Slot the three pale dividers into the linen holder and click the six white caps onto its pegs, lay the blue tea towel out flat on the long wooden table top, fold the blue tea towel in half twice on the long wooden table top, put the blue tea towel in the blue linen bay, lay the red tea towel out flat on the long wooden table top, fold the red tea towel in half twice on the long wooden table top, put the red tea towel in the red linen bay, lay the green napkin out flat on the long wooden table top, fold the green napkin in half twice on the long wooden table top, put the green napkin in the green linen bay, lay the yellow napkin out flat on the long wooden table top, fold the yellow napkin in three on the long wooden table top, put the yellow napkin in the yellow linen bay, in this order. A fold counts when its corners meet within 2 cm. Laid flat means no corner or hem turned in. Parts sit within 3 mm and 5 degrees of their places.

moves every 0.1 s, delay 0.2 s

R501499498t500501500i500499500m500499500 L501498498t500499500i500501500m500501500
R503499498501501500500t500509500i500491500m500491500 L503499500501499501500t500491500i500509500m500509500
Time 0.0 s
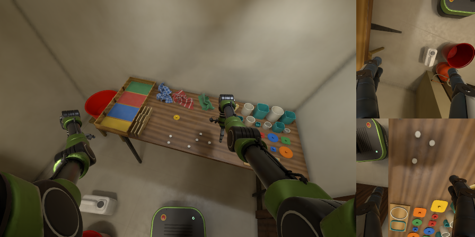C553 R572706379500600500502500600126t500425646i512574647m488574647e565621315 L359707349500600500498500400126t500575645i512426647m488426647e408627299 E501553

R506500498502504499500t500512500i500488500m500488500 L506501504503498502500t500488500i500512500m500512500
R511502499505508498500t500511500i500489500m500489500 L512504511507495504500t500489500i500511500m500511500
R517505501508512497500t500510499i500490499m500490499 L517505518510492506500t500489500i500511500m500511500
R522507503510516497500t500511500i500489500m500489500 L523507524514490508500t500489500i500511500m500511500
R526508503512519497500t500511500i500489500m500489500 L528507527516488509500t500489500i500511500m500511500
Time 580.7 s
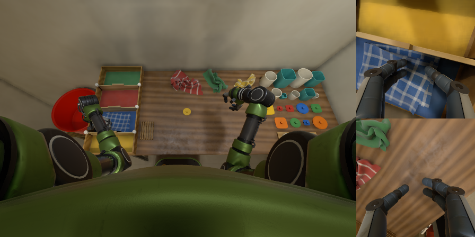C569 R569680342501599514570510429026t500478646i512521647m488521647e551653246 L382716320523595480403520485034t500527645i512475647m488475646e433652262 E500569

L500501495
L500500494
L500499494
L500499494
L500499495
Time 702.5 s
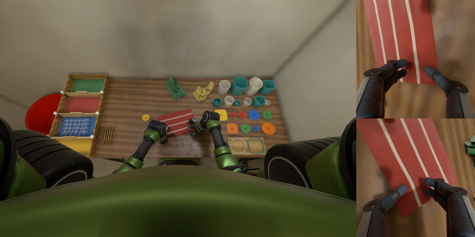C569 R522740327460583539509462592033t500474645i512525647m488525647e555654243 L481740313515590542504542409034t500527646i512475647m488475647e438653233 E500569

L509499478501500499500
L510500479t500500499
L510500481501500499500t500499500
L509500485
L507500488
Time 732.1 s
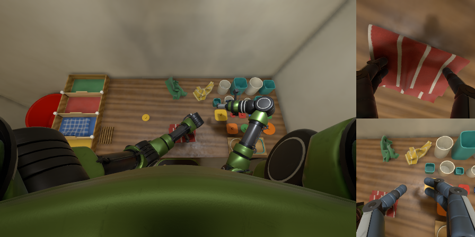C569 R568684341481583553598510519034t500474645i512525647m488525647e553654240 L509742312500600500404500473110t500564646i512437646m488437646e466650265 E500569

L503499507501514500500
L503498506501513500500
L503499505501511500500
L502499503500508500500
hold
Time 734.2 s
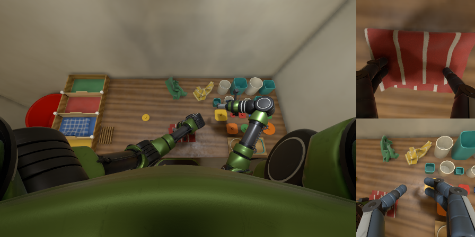C569 R568684341481583553598510519034t500474645i512525647m488525647e553654240 L511742316501600500400501503110t500564646i512437646m488437646e467650266 E500569

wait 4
L500500499
hold
hold
L499500499500501499500
L499500500500502499500
L499500501500504499500
L499499502500504500500
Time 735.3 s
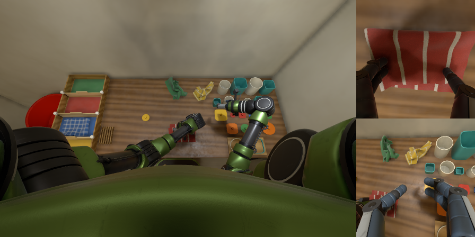C569 R568684341481583553598510519034t500474645i512525647m488525647e553654240 L511742317501600500400501504110t500564646i512437646m488437646e468650266 E500569

L499499502500504500500t500500499
hold
hold
hold
hold
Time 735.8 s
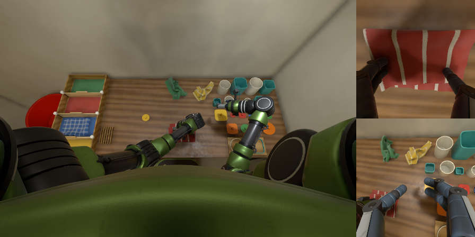C569 R568684341481583553598510519034t500474645i512525647m488525647e553654240 L511742317501600500400501509110t500564645i512437646m488437646e467650266 E500569

L499496499
L499492498
L497487495500499498500
L495484491500498495500
L491483484500496491500
L490482478500494488500
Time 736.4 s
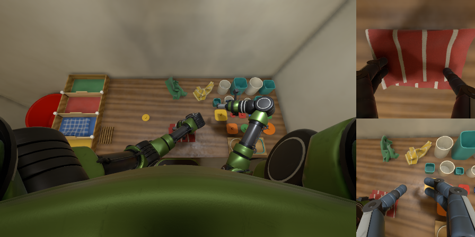C569 R568684341481583553598510519034t500474645i512525647m488525647e553654240 L511740317502600500400502509110t500564645i512437646m488437646e466650265 E500569

L490485473500494488500
L492488469500496490500
L495493467
L497497465499499497500
L498501465
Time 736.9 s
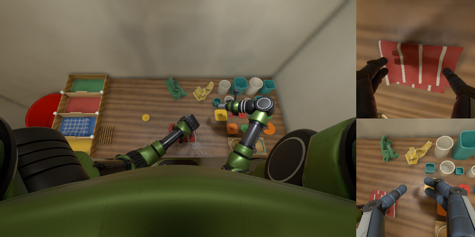C569 R568684341481583553598510519034t500474645i512525647m488525647e553654240 L508734310515599501401515503110t500564645i512437646m488437646e454654255 E500569

L499506466
L499510474
L499513482500500500500
L499512492
L499510499
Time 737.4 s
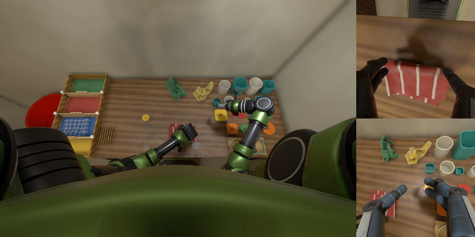C569 R568684341481583553598510519034t500474645i512525647m488525647e553654241 L507735297517599500401517502110t500564645i512437646m488437646e447654249 E500569

L499505504
L499501506
L500498507
L500497507
L500498507
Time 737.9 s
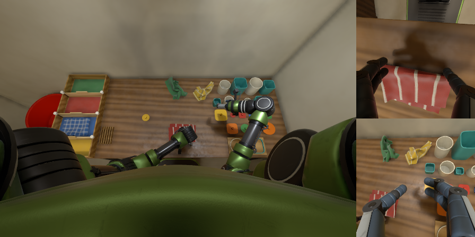C569 R568684341481583553598510519034t500474645i512525647m488525647e553654241 L507739296517599500401517502110t500564645i512437646m488437646e447654249 E500569

L500498507
L500499507
L500499507
L499500507
L499500508
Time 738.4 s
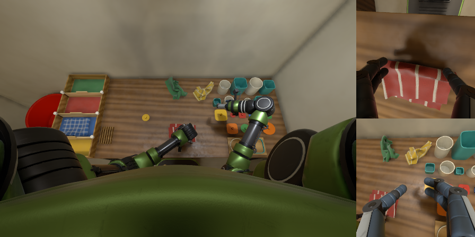C569 R568684341481583553598510519034t500474645i512525647m488525647e553654241 L507738299517599500402517502110t500564645i512437646m488437646e449654250 E500569

L499501507
L500500505
L500500503
hold
L499500500
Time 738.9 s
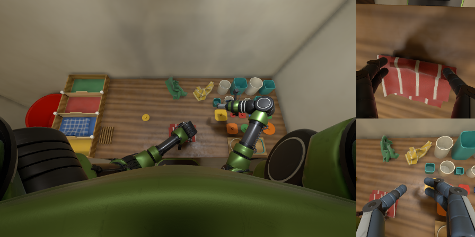C569 R568684341481583553598510519034t500474645i512525647m488525647e553654241 L507738302517599500401517502110t500564645i512437646m488437646e450654251 E500569

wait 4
L499500499
hold
hold
L498500501500496499500t500490500i500509500m500509500
L496500504500492498500t500487500i500513500m500512500
L495501506500488497500t500487500i500513500m500512500
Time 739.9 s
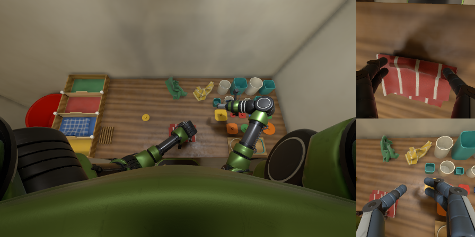C569 R568684341481583553598510519034t500474645i512525647m488525647e553654241 L507738303517599500401517502109t500564645i512437646m488437646e450654252 E500569

L495501506501486497500t500487500i500512500m500512500
L495501506501484497500t500487500i500513500m500512500
L494501507501483497500t500487500i500512500m500512500
L493501507500481497500t500489500i500512500m500512500
L492501507500480498500t500497500i500502500m500502500
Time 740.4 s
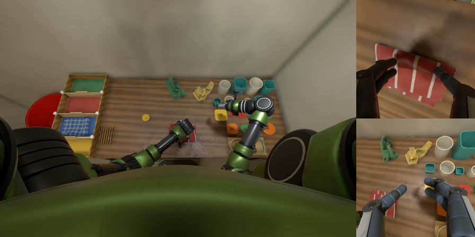C569 R568684341481583553598510519034t500474645i512525647m488525647e553654241 L506739305520598504403521485069t500543645i512457646m488456646e450654251 E500569

L492500507501478498500t500494500i500504500m500504500
L492499507501477499500t500499500i500501500m500501500
L492499507501476499500t500496500i500504500m500504500
L492500506500476499500t500499500
L491500505500476499500t500497500i500502500m500502500
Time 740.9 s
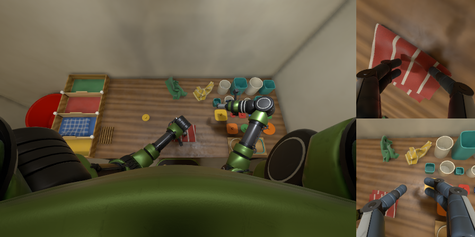C569 R568684341481583553598510519034t500474645i512525647m488525647e553654240 L503739309521597510412523459053t500535645i512465646m488464647e449654251 E500569

L491501504500476500500t500501500m500502500
L490500503500475500500m500501500
L491500502500475500500
L490500501500476500500
L491501501499476501500
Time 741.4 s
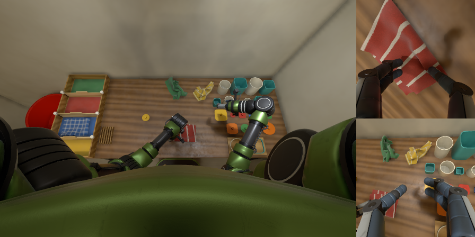C569 R568684341481583553598510519034t500474645i512525647m488525647e553654240 L500739311517597517430524433050t500534645i512467647m488467647e449654251 E500569

L491502500499477501500
L492502500498478501500
L492501499498479501500
L492501499498480501500
L493501499498481501500
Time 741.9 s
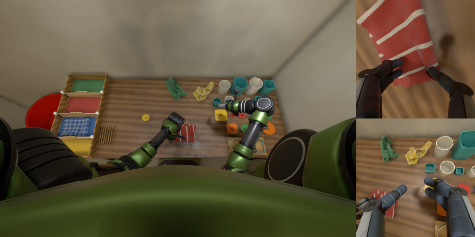C569 R568684341481583553598510519034t500474645i512525647m488525647e553654241 L496740312510598520454522414050t500534645i512467647m488467647e448654251 E500569

L493501498498483500500
L495501498497484500500
L496501498496487501500
L497502499494491501500
L499503501491495502500
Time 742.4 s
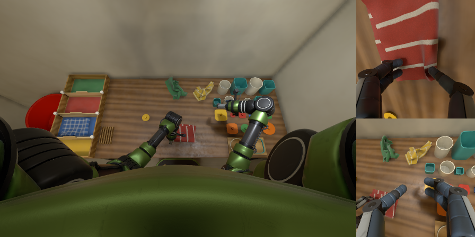C569 R568684341481583553598510519034t500474645i512525647m488525647e553654240 L494741311505598518476519405050t500534645i512467647m488467647e448654251 E500569

L499504501489498502500
L500505501489499502500
L500504501491500501500
L500503500494500501500
hold
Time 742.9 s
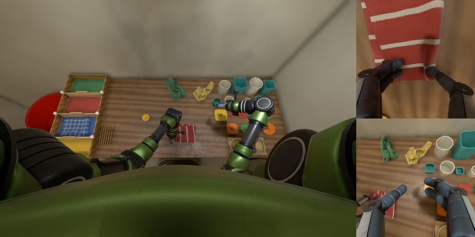C569 R568684341481583553598510519034t500474645i512525647m488525647e553654240 L493742311501600507481507402050t500534645i512467647m488467647e452654257 E500569

Lt500500501
hold
L499501499500500500500
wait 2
L500501504t500505500i500496500m500497500
L501501507t500514500i500489500m500488500
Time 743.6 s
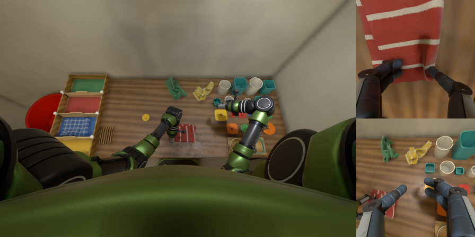C569 R568684341481583553598510519034t500474645i512525647m488525647e553654240 L493742312500600502481502402049t500533646i512467647m488467647e454653260 E500569

L501501508t500516500m500486500
L500501506t500515499m500486499
hold
Lt500502499m500494499
L500500500t500497500i500503500m500502500
